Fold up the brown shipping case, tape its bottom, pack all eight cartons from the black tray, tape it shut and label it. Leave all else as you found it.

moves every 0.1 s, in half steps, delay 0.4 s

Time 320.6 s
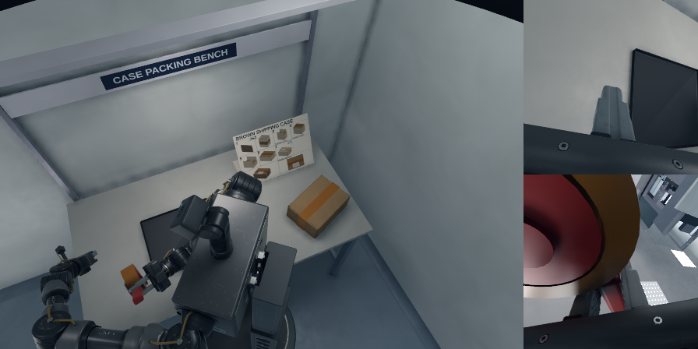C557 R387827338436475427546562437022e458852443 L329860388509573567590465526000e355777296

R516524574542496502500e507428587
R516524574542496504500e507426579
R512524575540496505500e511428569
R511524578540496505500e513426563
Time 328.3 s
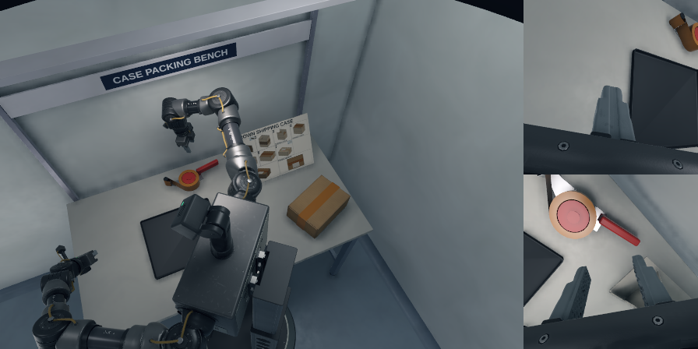C557 R418845518510599511521487597050e466756502 L329860389509573567590465526000e355777296

R493452487504536516500e522476499
R491456488504536516500e518478498
R489456488504536516500e518482498
R485448481501536514500e513474495
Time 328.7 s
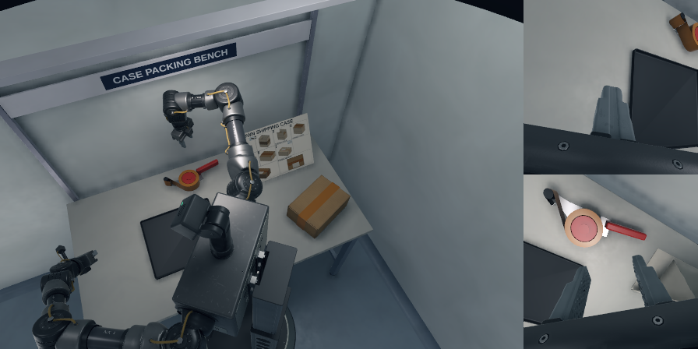C557 R415833516502599512547489588050e472750502 L329860389509573567590465526000e355777296

R481438472498534515500e506466492
R472444460496534516500e498464490
R465460449494536516500e489466488
R462482445493536514500e483474490
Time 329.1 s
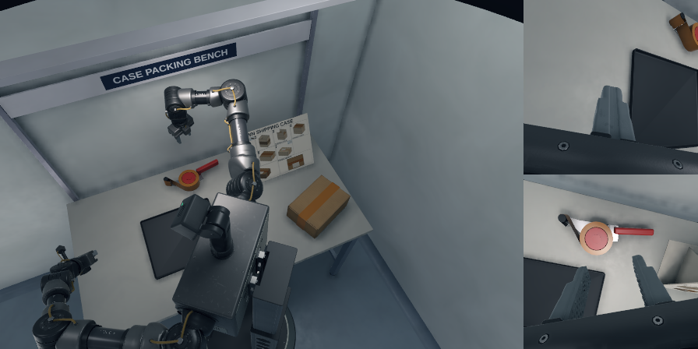C557 R414824514494599515569493572050e476746502 L329860389509573567590465526000e355777296

R461494444493536514500
R463500443492536516500
R461500442490534517500
R463502441489534515500
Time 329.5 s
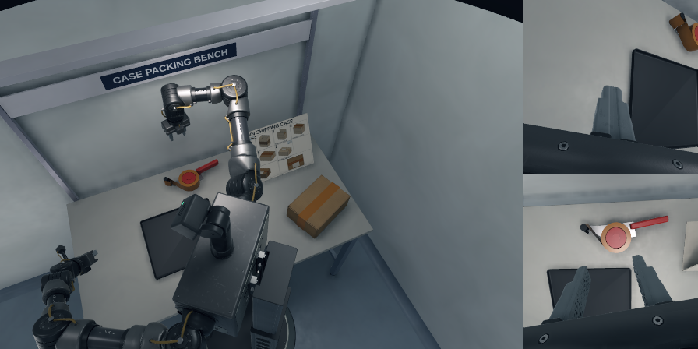C557 R407812504486598515587505549050e475738500 L329860389509573567590465526000e355777296

R462502439489536515500
R462510439489536515500
R461518442490536517500
R465526449487534515500
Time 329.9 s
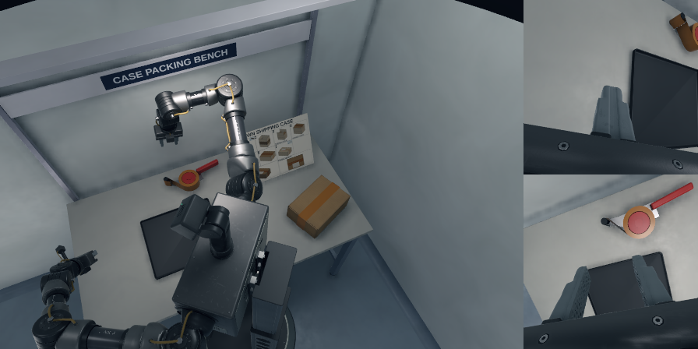C557 R400812494480597514595516528050e472737499 L329860389509573567590465526000e355777296

R468530452485534516500
R470534454485534516500
R474532455487532515500
R485520471492520508500
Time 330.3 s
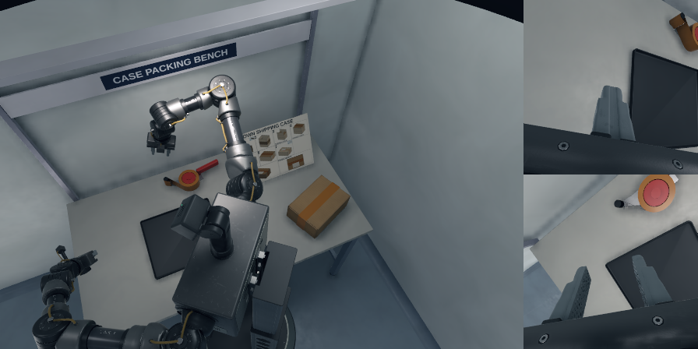C557 R392814482473595513596527502050e465737498 L329860389509573567590465526000e355777296

R495508487
hold
R502500501499500502500
hold
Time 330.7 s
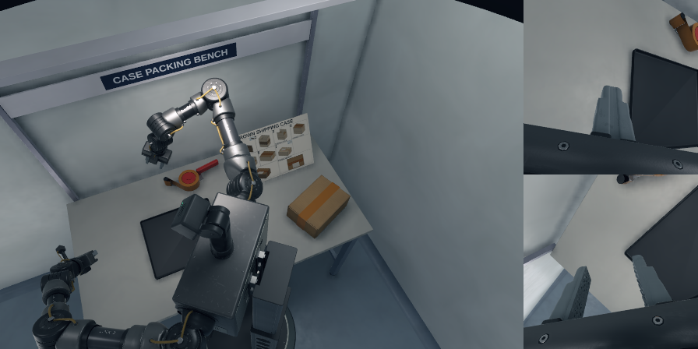C557 R386822471465593511589537474050e457741496 L329860389509573567590465526000e355777296

R500498500500500500500
B497500503
B487500513
B474499527
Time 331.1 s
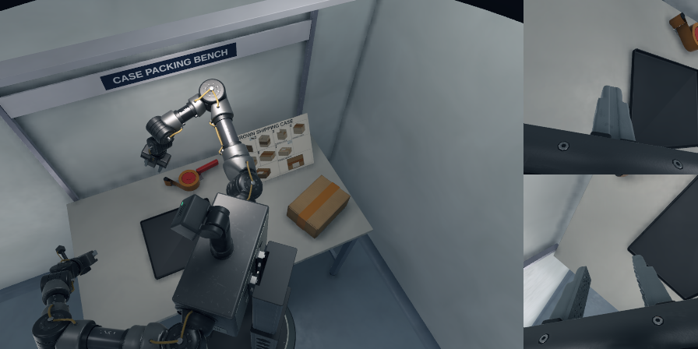C557 R385822471464593511588538472050e458741497 L329860389509573567590465526000e355777296

R507496494 L507494494 B461499542
L510492489 B451498551
R510492491 B444497558
L503496495 B439496563
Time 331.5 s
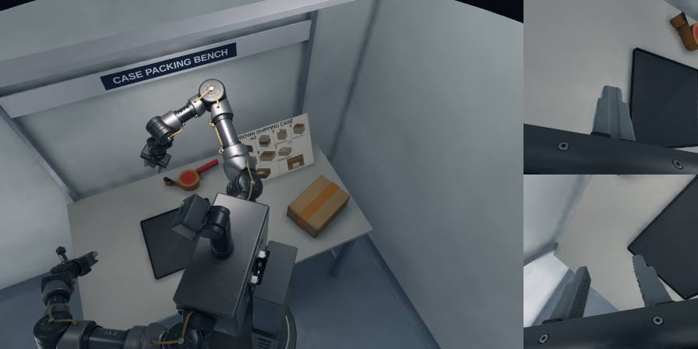C557 R385822469465593510589537474050e458741496 L330861387509574567590465527000e358777293

B440497561
B444497555
B449497551
B460498541
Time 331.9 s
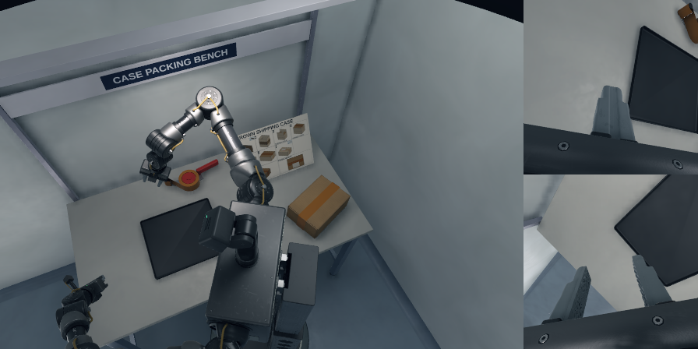C557 R388822444463593504592537490050e454741481 L348860353497573568584465542000e397777263

L497502503 B471499527
B485499513
R491506506 L491506506 B494500501
B494500489
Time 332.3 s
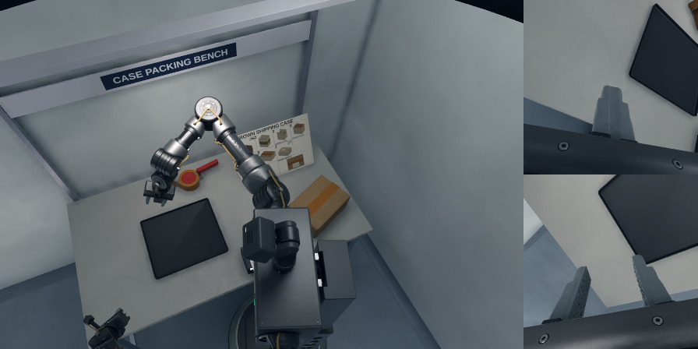C557 R396822422463593498593537505050e454741470 L372860325485573566575465556000e432777245

B487500479
B479500470
R517492502 L513492503 B471501459
B465501449
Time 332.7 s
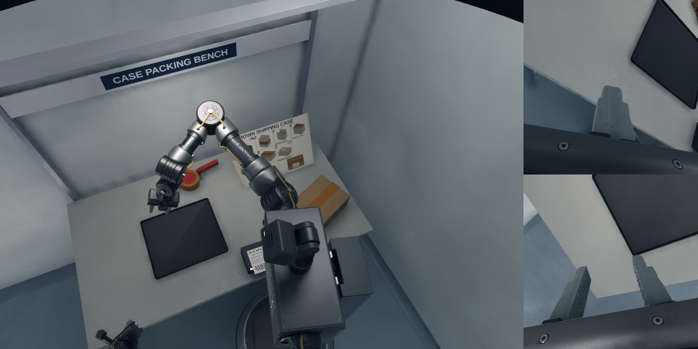C557 R400821417463593497592538509050e456741469 L378860320483573566574465558000e438777244

B460502441
L499500502 B456502435
R500500502 L499500502 B452503430
B448503426
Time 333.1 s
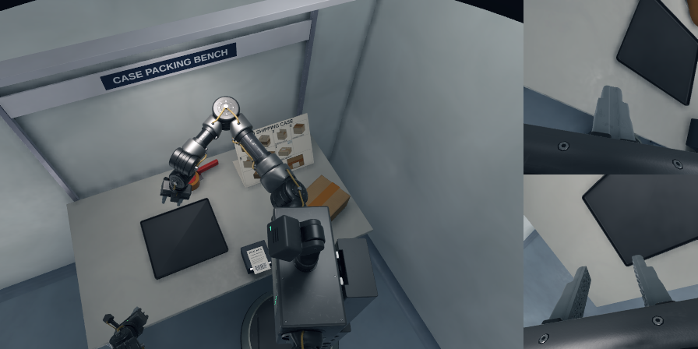C557 R414822430463593500593537501050e476741476 L385861334489573567578465552000e438777254

B445504422
B445504421
B444504420
L498502499 B444504420
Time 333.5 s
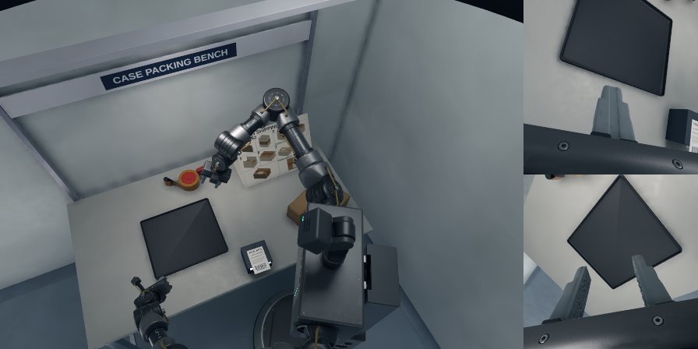C557 R460822455464593508591537480050e538741487 L410861369504574568587465533000e446777281

B446504423
B449504428
B452504433
L497500497 B457503439
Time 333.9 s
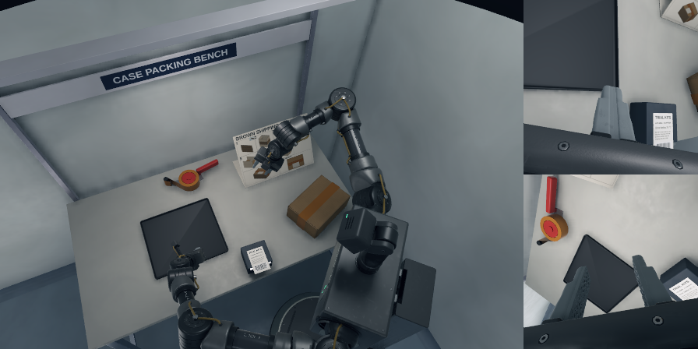C557 R516822470466593516583537459050e599741482 L447860398520574565593465511000e459777305

B461503447
B466502455
R494500499 L496502499 B473502464
B480501473
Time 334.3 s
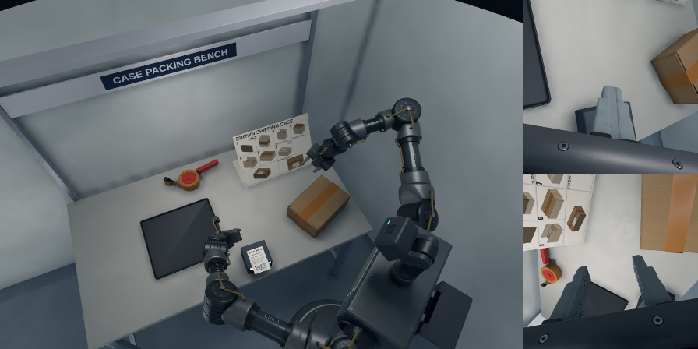C557 R568822472471593523572537442050e649741466 L485860417533574559593465491000e475777322

B487501483
R492502502 L494504499 B494501492
hold
R494502501
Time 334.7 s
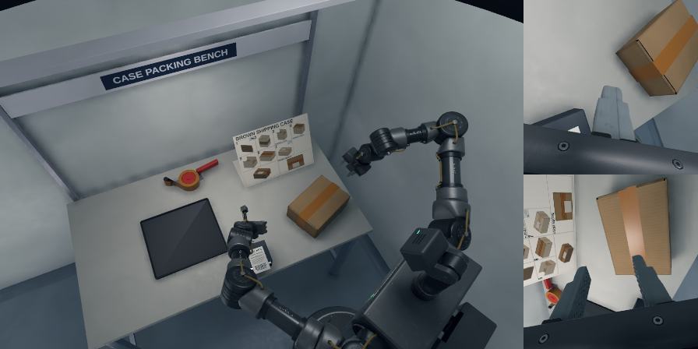C557 R596822467474593527564538433050e672741455 L507860423540574555591465479000e484777329

L498500500
hold
hold
hold
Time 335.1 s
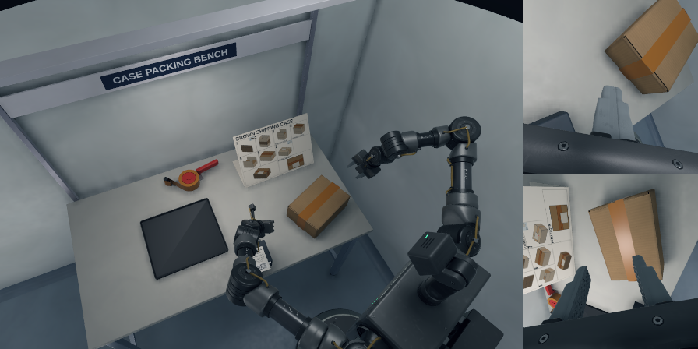C557 R603822465475593528562537431050e678741451 L513860423542574553591465477000e487777330

hold
hold
L499502494496486493524 B500500500
L501502485490474484500
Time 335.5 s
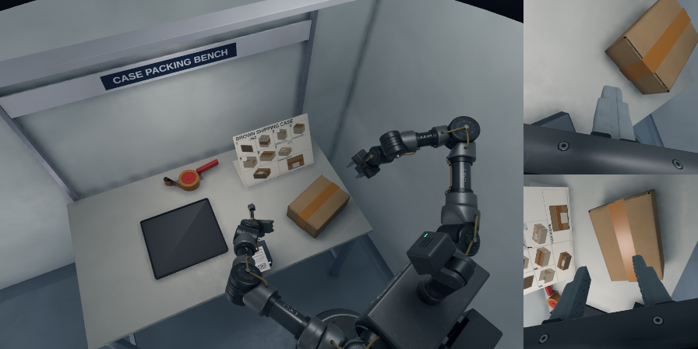C557 R603822465475593528562537431050e678741451 L513860424542573553591465476000e487777330

L500504482489468480500
L500502484489468480500
L498504484489466480500
L501504485489466480500
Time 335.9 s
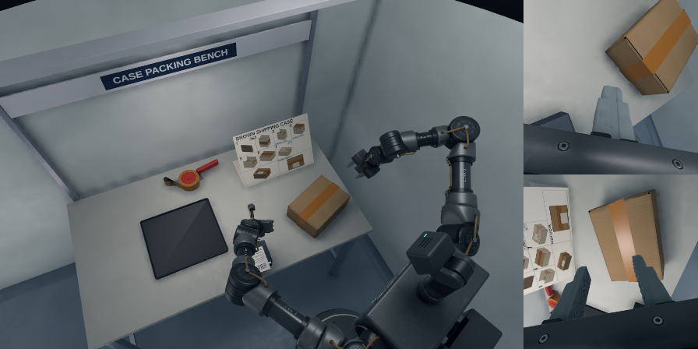C557 R603822465475593528562537431050e678741451 L512860424542573554591463480000e487777330

L501502485489468480500
L500502484489468480500
L500504484489468480500
L500502484489468480500
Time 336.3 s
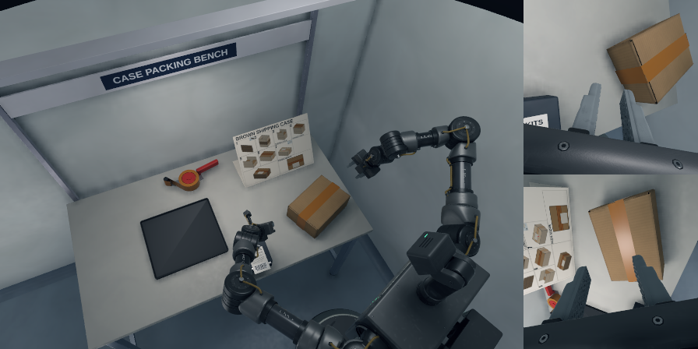C557 R603822465475593528562537431050e678741451 L512861420539572557586450505024e483780324

L500502484489468480500
L498504484487466482500
L499504486489466482500
L501504485489468480500
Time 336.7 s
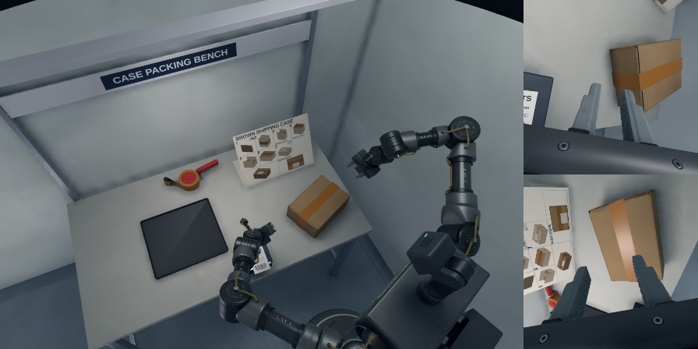C557 R603822465475593528562537431050e678741451 L512862416535571561572438531024e480784317

L501502485489468480500e495506487
L501502485489468480500
L500504484489468480500
L500504482491468480500
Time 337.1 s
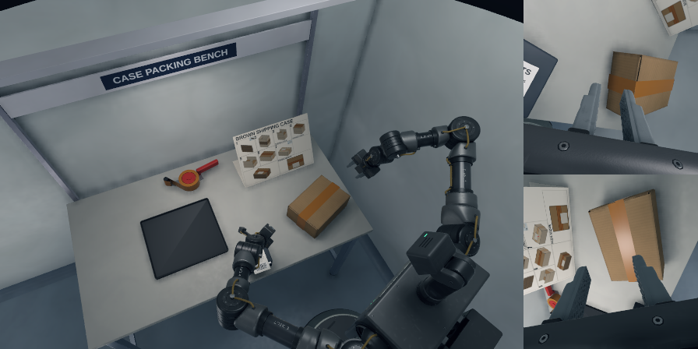C557 R603822465475593528562537431050e678741451 L512863413530572563556433549024e479786314

L499504480492468477500
L499504478496468476500
L499506478496468476500
L501504479497468478500
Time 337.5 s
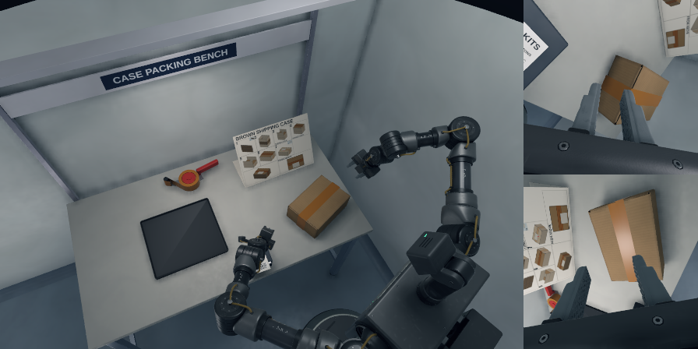C557 R603822465475593528562537431050e678741451 L512863410526573564529432567024e478789309

L499504480494468477500
L500504482494468477500
L500504482496468476500
L502504481496468476500e499514478
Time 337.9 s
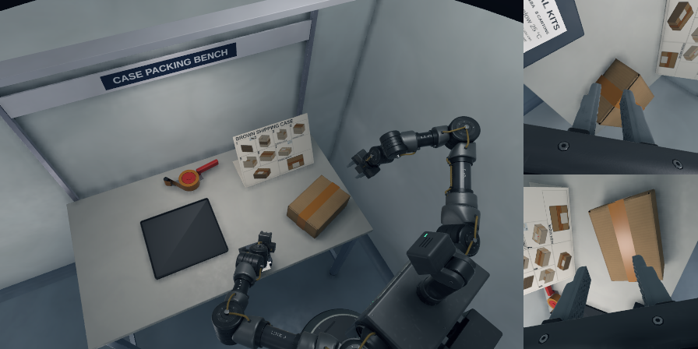C557 R603822465475593528562537431050e678741451 L512864405522571567501431573024e477794303

L500504482497468478500e499512480
L500502482495468479500e499512480
L500502482494468477500e499514480
L500502482496468476500e499512480
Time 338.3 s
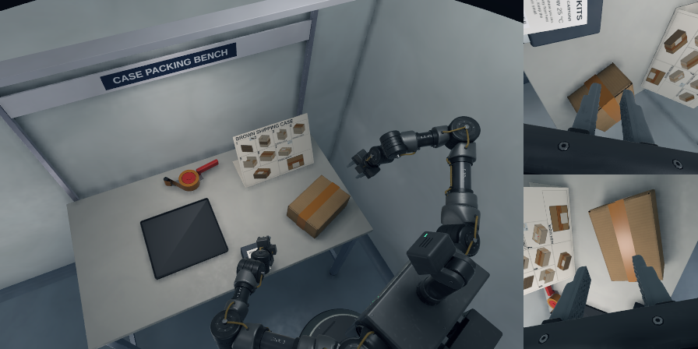C557 R603822465475593528562537431050e678741451 L512865402519570569476435572024e476797299

L500504484496468476500
L500504484496468476500
L498504484494468477500
L500506484497470478500
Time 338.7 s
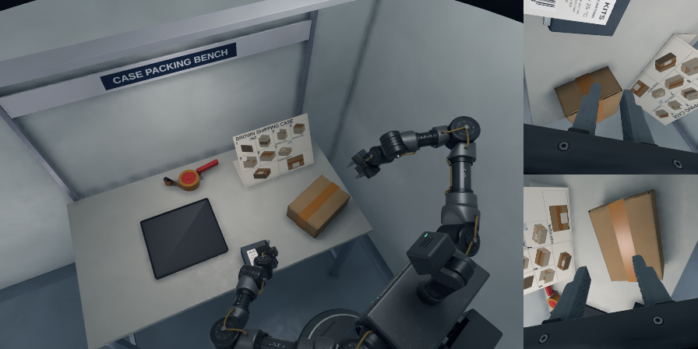C557 R603822465475593528562537431050e678741451 L512866398514570570450444566024e476799294

L500504484499470478500
L502504481500470475500
L500502484502470473500
L500504482504470474500
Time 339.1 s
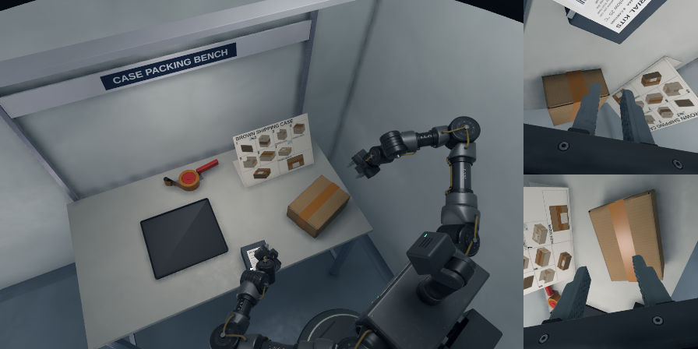C557 R603822465475593528562537431050e678741451 L512866395510570571427456553024e476802291

L498504482504470474500
L500504482502470475500
L500502484502470475500
L498502484502468475500e505512478
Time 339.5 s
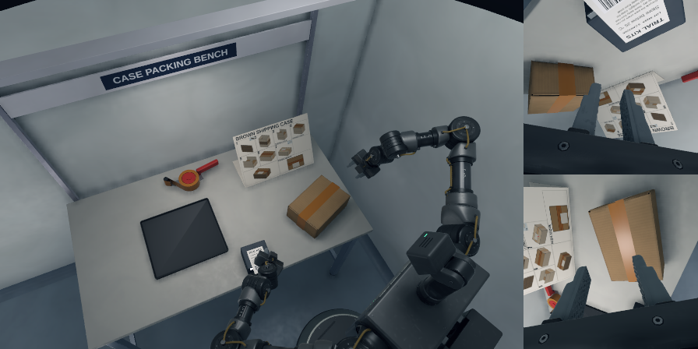C557 R603822465475593528562537431050e678741451 L512867391506569572411471535024e477806286

L500502482504470474500e505510478
L502502481504470474500
L499504480502470475500
L498502482502470475500
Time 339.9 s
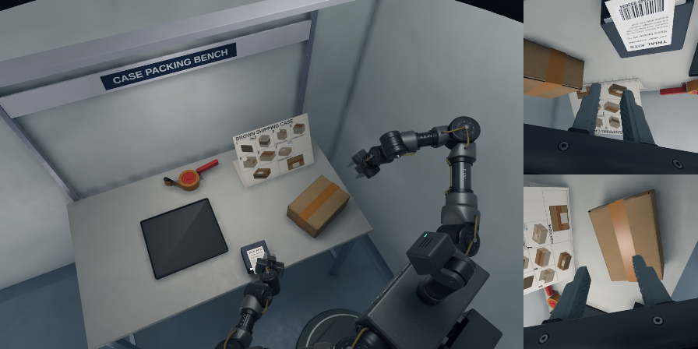C557 R603822465475593528562537431050e678741451 L512868387502566575402488514024e478810280

L498504482502470475500
L499506480504470474500
L501504477504470474500
L500504475502470475500
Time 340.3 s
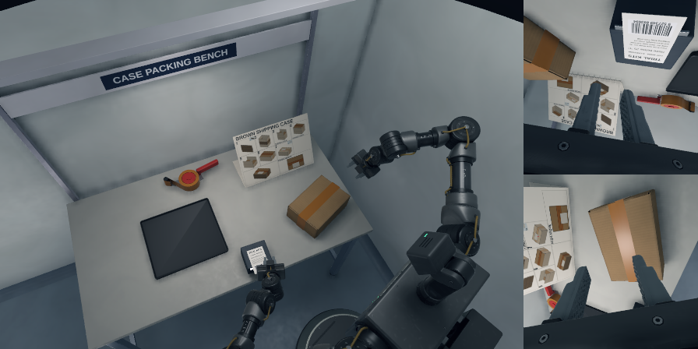C557 R603822465475593528562537431050e678741451 L511869383497565576401509489024e480813274

L500504475504470474500
L499504480506470474500
L498504484508472473500
L499502486508474475500
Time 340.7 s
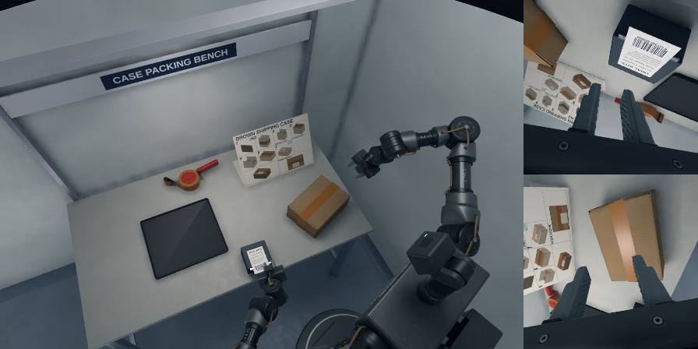C557 R603822465475593528562537431050e678741451 L511869380493564577408525471024e481815270

L500500490506484484500
L499500496
hold
hold
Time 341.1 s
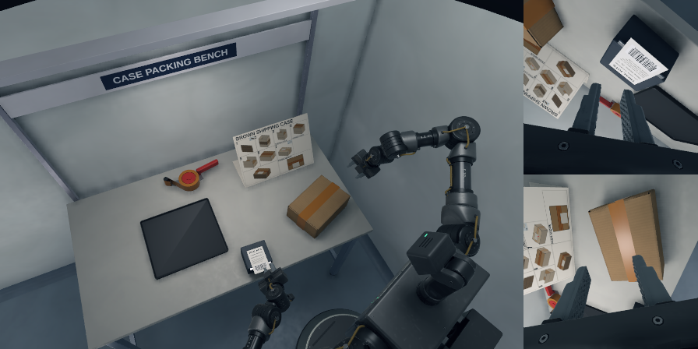C557 R603822465475593528562537431050e678741451 L511870375488563577424545452024e484819264

hold
L501502494503488489500e501500496
L501502487507478478500
L501502485510472473500
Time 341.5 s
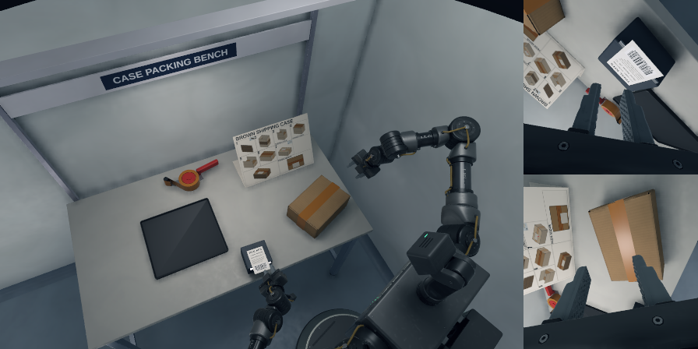C557 R603822465475593528562537431050e678741451 L511870374488562578429550450024e485820263

L499502486510472473500
L498502484510472473500
L500502484510472473500
L500504484510472473500
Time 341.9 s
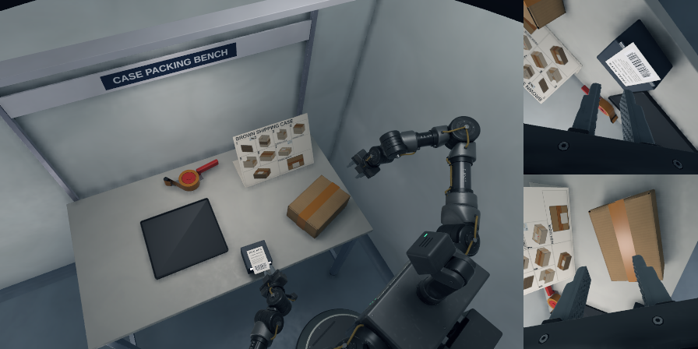C557 R603822465475593528562537431050e678741451 L511871372486560578440558445024e486821260

L498502484510472473500
L500502484510472475500
L500502484510472475500
L500502482510472473500
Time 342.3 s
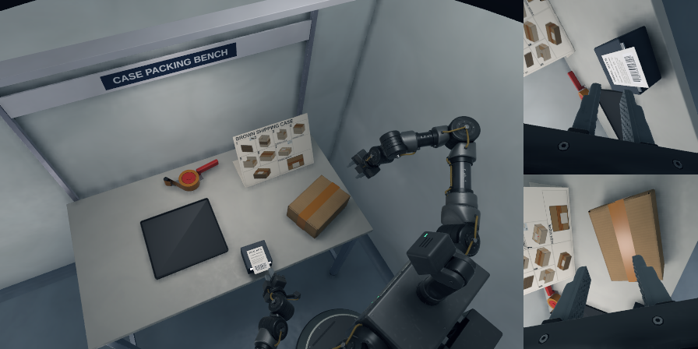C557 R603822465475593528562537431050e678741451 L511871370482558579462570440024e489824257

L500502482510472473500
L500504482510472473500
L498504482510474475500
L499502488506484484500
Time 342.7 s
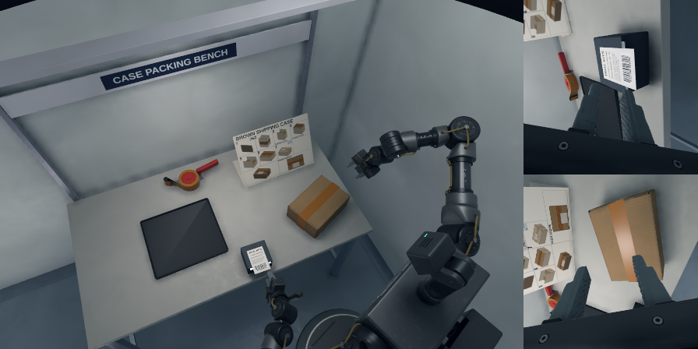C557 R603822465475593528562537431050e678741451 L511872366477557579492580440024e494828252

hold
hold
hold
L492540518512500505500e521524509
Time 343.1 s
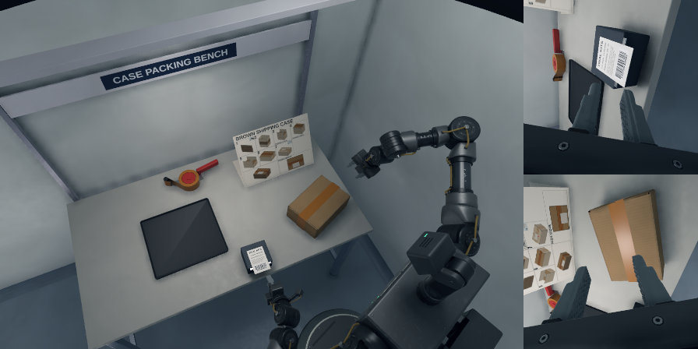C557 R603822465475593528562537431050e678741451 L510872362473556578516583446024e497830249

L486578536523500509500e544550520
L486596545527498510500e555560532
L486588545525498510500
L484562545516500506500
